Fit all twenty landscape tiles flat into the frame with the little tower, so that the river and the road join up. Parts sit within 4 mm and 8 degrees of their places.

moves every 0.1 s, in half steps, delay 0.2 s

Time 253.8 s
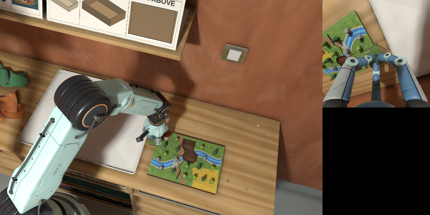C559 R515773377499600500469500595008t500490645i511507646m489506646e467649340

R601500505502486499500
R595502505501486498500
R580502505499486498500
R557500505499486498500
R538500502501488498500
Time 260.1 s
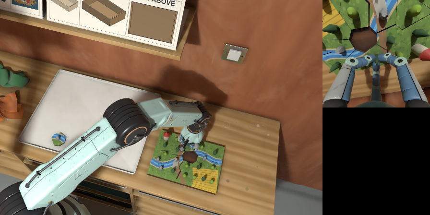C559 R548790378500600500453500588008t500490645i511507645m489506645e487676343

R497504503
R501506502
R500506500
Rt500518490i476487483m521488486
Rt500519489i475486482m523487485
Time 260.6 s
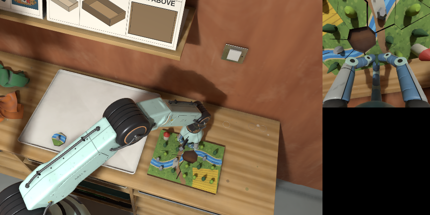C559 R547790379500600500453500588008t500490645i511507645m489506645e487676343

hold
hold
R500500500
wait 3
Rt500512493i484491490m514492491
Rt500502499i497498499m503498499
Rt500498500i501501500m499501500
Rt500497500i503502500m497502500
Rt500492500i507504500m493504500
Rt500489500i509505500m492505500
Rt500492501i506503501
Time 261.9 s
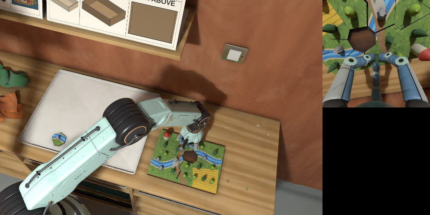C559 R547790379500600500453500588016t500485646i514508646m486508646e487676343

Ri502501501
R500494500m499501500
R500482500m500500501
R498464501500502500500
R494442500500510500500
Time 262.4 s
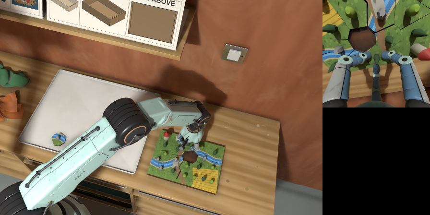C559 R547789379500600500453500588030t500477647i520511647m480512646e487675343

R473432501500516500500
R437442503500518500500
R402460504501518502500
R381478504499518502500
R374494503498518501500
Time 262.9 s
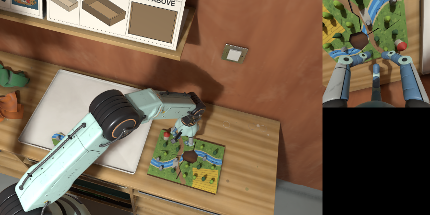C559 R534774379500600501465499594030t500477647i520511647m480512647e477659341

R373500506498518501500
R373500506499518502500
R374498503501518502500
R374498503501518502500
R372500504499518502500
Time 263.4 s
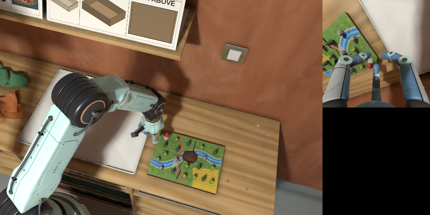C559 R500773381501600500482500598030t500477647i520511647m480512647e459645341

R372500504499518502500
R375500505501518502500
R373500506501520502500
R371500504501520502500
R371500504501518502500
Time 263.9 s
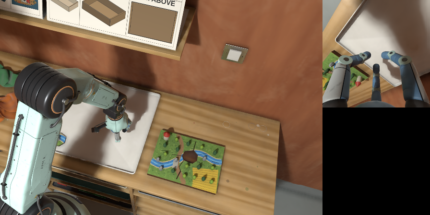C559 R466773382501600500499500600030t500477647i520511647m480512647e441638342

R373500506499518502500
R375500505499518502500
R373498506501518502500
R375502505501518502500
R385514505501518502500
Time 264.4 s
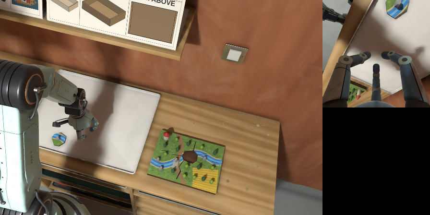C559 R431773384501600500517500599030t500477647i520511647m480512647e424634342

R400524505501518502500
R422534505499518502500
R443536503499518502500
R461528502501516502500
R478518502501512502500
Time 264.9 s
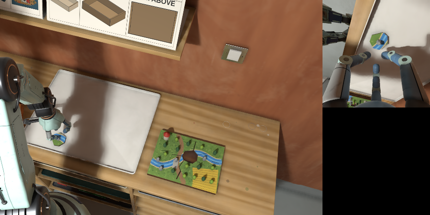C559 R407780385501600499533500594030t500477647i520511647m480512647e412638349

R490508501
hold
hold
hold
hold
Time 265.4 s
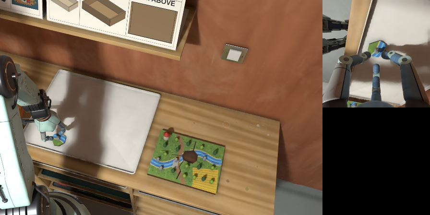C559 R403782385500600500538500592030t500477647i520511647m480512647e410640351

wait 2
R501518504
R502534506
R501542504
R501542502502500499500
R500536500
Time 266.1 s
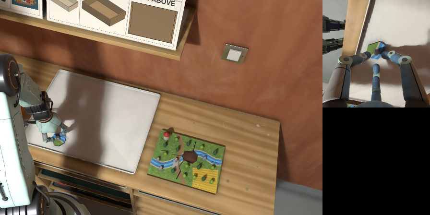C559 R404788386500600499538501592030t500477647i520511647m480512647e410644356

R500526500
R500512500
hold
hold
hold
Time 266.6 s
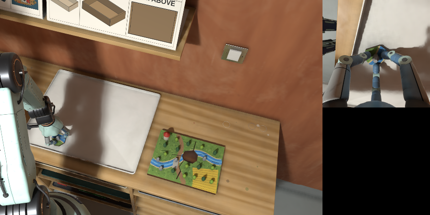C559 R404794386500600500538500592030t500477647i520511647m480512647e409648360

hold
Rt500505500i495497500m505497500
hold
Rt500506500i495497500m505497500
Rt500506500i495497500m505497500
Rt500505500i495497500m505497500
Rt500506500i495497500m505497500
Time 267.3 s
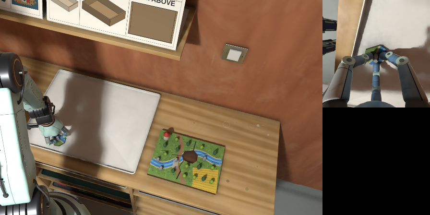C559 R404794386500600500538500592017t500484647i514508647m485508647e409648360

Rt500505497i493496496m507496496
Rt500513493i483491489m516490489
Rt500520488i475485481m525485481
Rt500521487i474485480m527485480
Ri475485481m526486481
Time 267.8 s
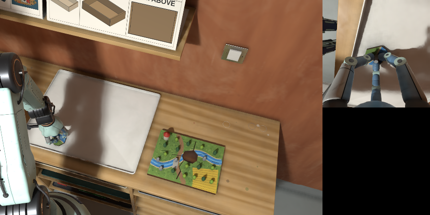C559 R404794386500600500538500592011t500486647i511507646m487506647e409648360

R500492500500498500500t500520488i476485482
R500476500500492500500
R502454499500490500500i476484482
R502434499500488500500
R520426505500488500500
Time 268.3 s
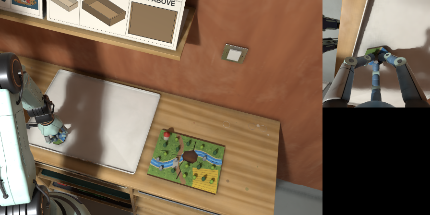C559 R404788386500600500534500594011t500487646i511507646m487507646e410644356

R549432513498488501500
R578450520498488501500
R597476521500488500500
R606494516499488498500
R607500506499488498500m527487481
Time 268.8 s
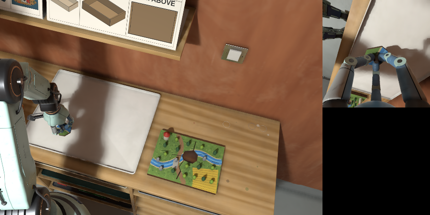C559 R419773389499600501523500597011t500487646i511507646m487506646e419636345

R605500498499488498500
R608502491499488498500
R608502487499486498500
R610502484499486498500
R607502481499488498500
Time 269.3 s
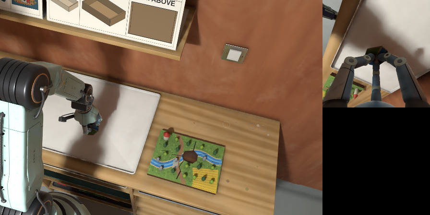C559 R448773388499600500511500599011t500487646i511507646m488507646e433637345

R606502479499488498500
R606500477501488498500
R608502477501488498500
R603502476499488498500i476483482
R606502477499488498500
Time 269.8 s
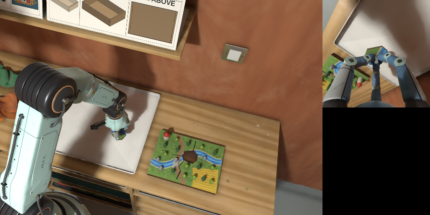C559 R477773382499600501499499600011t500487646i511507646m488507646e448640342

R606500477499488498500
R607502475499488498500
R603502476499488498500
R604500478499488498500
R606500477499488498500
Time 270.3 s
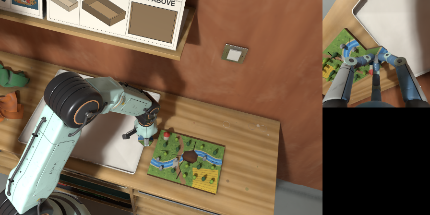C559 R506774375499600500488499599011t500487646i511507646m488507646e462645339

R605500475499488498500
R605504475499488498500
R606508477500488500500
R594514478500488500500
R578522483501488498500
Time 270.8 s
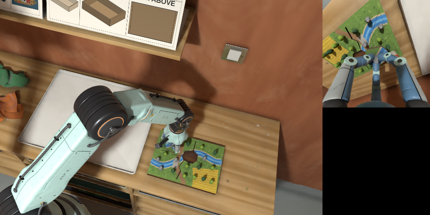C559 R534774368499600500476500597011t500487646i512507646m488507646e477656336

R555522487501488498500
R537518492499490498500
R522512496499494498500
R510504497
R502500499
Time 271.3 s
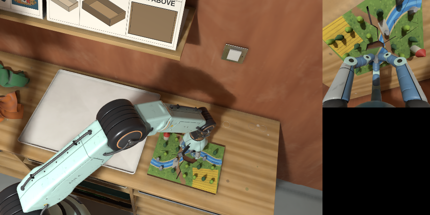C559 R548779365499600500467500595011t500487646i512506646m488507646e486665334

hold
hold
hold
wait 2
R498512501500494500500
R498524501500488500500
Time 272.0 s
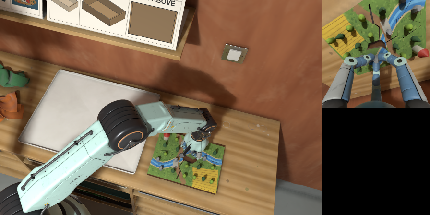C559 R549779365500600500467500594011t500487646i512506646m488507646e486665334

R499534502500488500500
R501536502500490500500
R500534500
R500524500
R498518499
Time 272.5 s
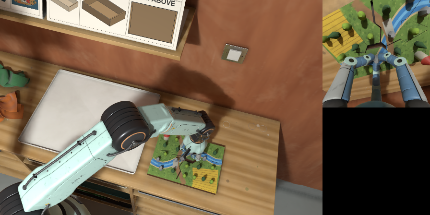C559 R549787365500600500459500591011t500487646i512506646m488507646e488670336

R500514500
R500510500
R500508500
R500506500
R500504500
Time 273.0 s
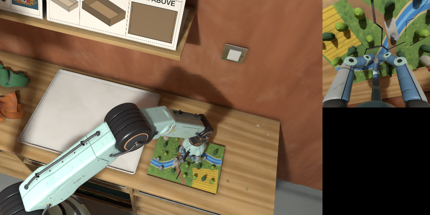C559 R548791365500600500459500591011t500487646i512506646m488507646e489672336

R500504500
R500506500
R500504500
hold
hold
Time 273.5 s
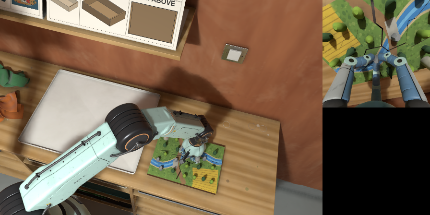C559 R548792365500600500459500591011t500487646i512506646m488507646e489673337

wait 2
Rt500510495i487492492m515493492
Rt500500499i499500500m501500500
Rt500498500i502501500m498501500
Rt500496500i503502500m497502500
Rt500492500i507504499m493504499
Rt500492501i507504500m493504500
Rt500496500i505503500m495503500
Rt500499500m498501500
R500492500
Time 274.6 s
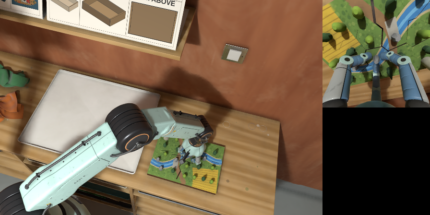C559 R548792365500600500459500591029t500477647i519511646m480511646e489673337

R500478500
R500458500
R500440500
R488428501
R467424507
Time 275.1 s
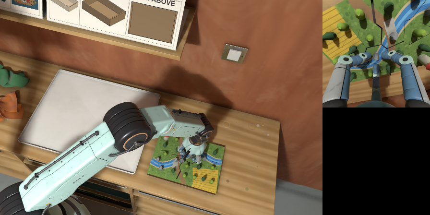C559 R548786365500600500459500591030t500477646i520512646m480512646e487667335

R441434512500498500500
R421456515500494500500
R410476519500492500500
R404486520499492502500
R404488520499492502500
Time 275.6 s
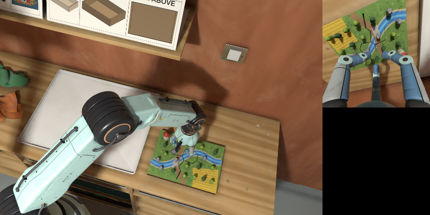C559 R534770368501600501456500590030t500477646i520512646m480512646e473651335

R406490520501490502500
R403490518501490502500
R403488518500492500500
R404488520500492500500
R404490520499492502500
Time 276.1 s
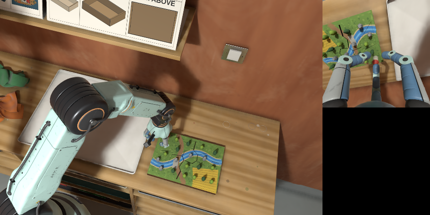C559 R508767374501600500449500586030t500477646i520512646m480512646e458641336

R412490518499490502500
R423492515501490502500
R441494512501492502500
R459496509501494502500
R476498504501494502500
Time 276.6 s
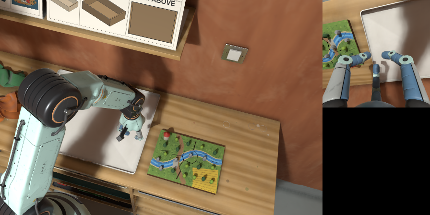C559 R484764379501600500442500582030t500477646i520512646m480512646e447635336

R490498501
hold
R500500500
hold
hold
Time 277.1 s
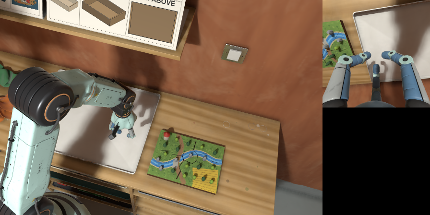C559 R480763380500600500440500580030t500477646i520512646m480512646e445635335

hold
hold
hold
hold
hold
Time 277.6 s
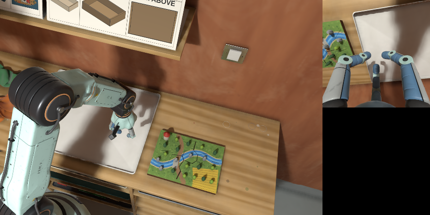C559 R480764380500600500440500580030t500477646i520512646m480512646e445635335

hold
hold
hold
hold
hold
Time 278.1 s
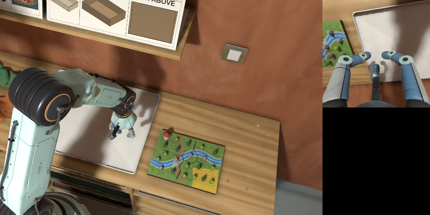C559 R480764380500600500440500580030t500477646i520512646m480512646e445635335

done
